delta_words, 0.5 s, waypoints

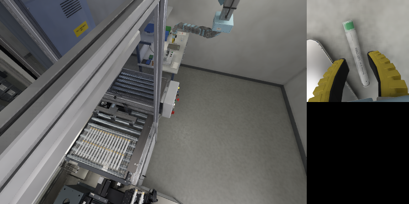R 376 1352 2221, 0 100 0, 43 0 90, 40. Base. Camera 1379, 0 84 54, 100 0 0

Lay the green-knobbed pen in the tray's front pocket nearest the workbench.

R right 1 down 24 close 1
